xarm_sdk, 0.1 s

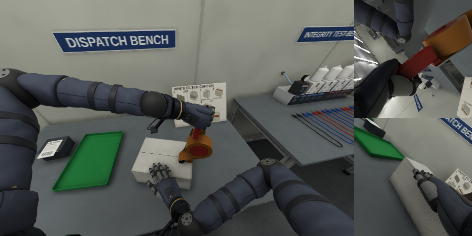R 307 96 829, 30 24 -92, 72 58 38, 32, tips 55 104 74, 27 146 94, 5 157 98, -18 147 94, -40 124 84. L 492 -65 1131, 84 -47 -29, 54 79 29, 0, tips 36 -61 103, 20 -35 73, 5 -33 71, -9 -30 67, -20 -29 65. Base. Head 7 41. Camera 132 7 1415, 75 9 -66, 12 -99 0
right.set_servo_cartesian([307.4, 95.8, 828.8, 157.5, 0.0, 128.9])
right.set_gripper_position(286)
right.move_thumb(55.1, 103.9, 74.1)
right.move_index(26.8, 145.8, 94.1)
right.move_middle(4.7, 156.5, 98.0)
right.move_ring(-17.5, 147.4, 94.4)
right.move_little(-40.2, 123.7, 84.2)
left.set_servo_cartesian([491.7, -64.5, 1131.0, 134.5, 65.7, 102.6])
left.set_gripper_position(0)
left.move_thumb(35.6, -60.9, 103.5)
left.move_index(19.5, -34.5, 73.0)
left.move_middle(5.4, -33.5, 71.2)
left.move_ring(-8.7, -30.0, 67.1)
left.move_little(-19.8, -29.3, 64.7)
base.move(0.0, 0.0, 0.0)
head.move(6.9, 41.2)

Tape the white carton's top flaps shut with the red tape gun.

right.set_servo_cartesian([307.0, 95.3, 820.4, 160.1, 0.2, 128.7])
right.set_gripper_position(150)
right.move_thumb(55.2, 103.8, 74.2)
right.move_index(27.4, 139.9, 99.0)
right.move_middle(4.7, 149.5, 105.0)
right.move_ring(-16.9, 142.7, 100.1)
right.move_little(-39.2, 122.7, 84.3)
left.set_servo_cartesian([496.8, -15.0, 1133.7, 141.8, 72.4, 109.4])
left.move_thumb(34.4, -62.8, 102.6)
left.move_index(19.7, -44.3, 52.8)
left.move_middle(4.4, -42.5, 56.3)
left.move_ring(-11.0, -42.0, 48.1)
left.move_little(-23.7, -40.5, 45.9)
base.move(-0.1, 0.0, 0.0)
